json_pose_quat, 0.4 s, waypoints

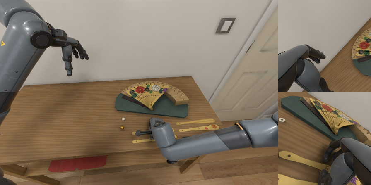R 445 -10 1, -2 10 -99, 100 -1 -2, 9, tips 17 28 108, 26 64 109, 6 43 73, -13 40 64. L 515 319 346, 0 0 -100, -100 0 0, 96, tips 17 13 122, 29 -106 123, 6 -107 125, -18 -107 121. Base. Head 8 45. Camera 130 12 613, 70 10 -71, 14 -99 0
{"right": {"position": [0.445, -0.010, 0.001], "rotation": [0.044, -0.710, -0.703, -0.027], "gripper": 0.009, "thumb": [0.017, 0.028, 0.108], "index": [0.026, 0.064, 0.109], "middle": [0.006, 0.043, 0.073], "ring": [-0.013, 0.040, 0.064]}, "left": {"position": [0.515, 0.319, 0.346], "rotation": [0.000, 0.707, -0.707, 0.000], "gripper": 0.096, "thumb": [0.017, 0.013, 0.122], "index": [0.029, -0.106, 0.123], "middle": [0.006, -0.107, 0.125], "ring": [-0.018, -0.107, 0.121]}, "base": [0.000, 0.000, 0.000], "head": [0.145, 0.791]}

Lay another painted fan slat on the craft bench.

{"right": {"position": [0.445, -0.010, 0.004], "gripper": 0.010, "thumb": [0.017, 0.027, 0.108], "index": [0.025, 0.065, 0.109], "middle": [0.006, 0.044, 0.074], "ring": [-0.013, 0.040, 0.066]}}
